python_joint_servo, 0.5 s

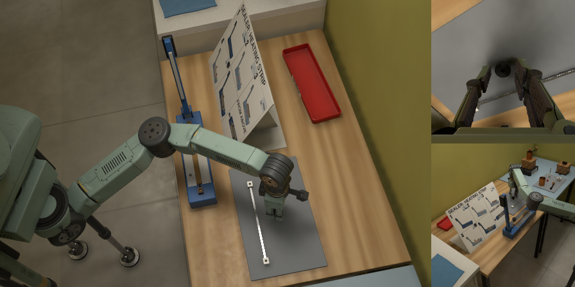R joints -53 101 84 72 82 99 -15, 811 179 47, 0 0 -100, -7 -100 0, 40. Torso joints 540. Base. Camera 891 -338 1351, -20 46 -86, 97 21 -12
arm.servo_j([-0.934, 1.757, 1.458, 1.249, 1.430, 1.733, -0.267])
arm.gripper.move(0.040)
torso.move(0.540)
base.move(0.000, 0.000, 0.000)

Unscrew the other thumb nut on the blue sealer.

arm.servo_j([-0.959, 1.790, 1.414, 1.250, 1.408, 1.783, 0.096])
